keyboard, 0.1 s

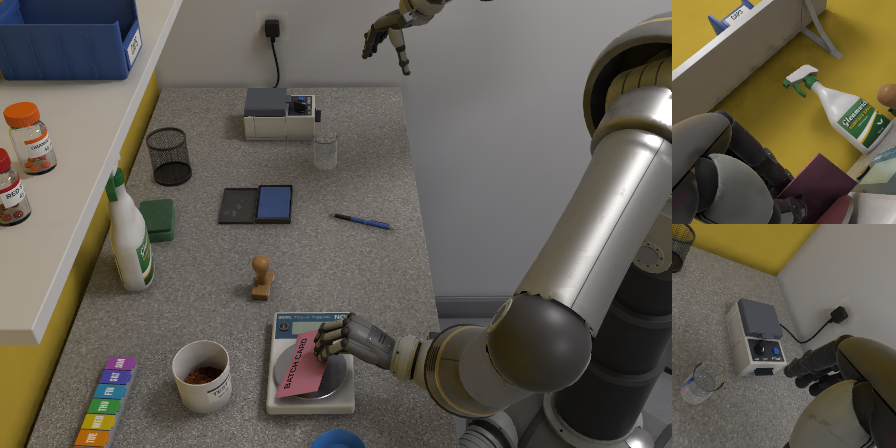R 95 591 1162, 0 100 0, -71 0 70, 81, tips 13 -10 103, 18 89 104, 3 89 105, -11 90 102, -24 88 86. L -16 796 650, -77 60 20, 54 79 -30, 0, tips 12 -33 104, 15 -44 106, 4 -43 103, -10 -41 102, -23 -40 92. Camera 863, 0 65 76, 100 0 0

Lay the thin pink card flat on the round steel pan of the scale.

L> f2 thumb 0 2 0 index 0 -2 0 middle 0 -1 0 ring 0 -1 0
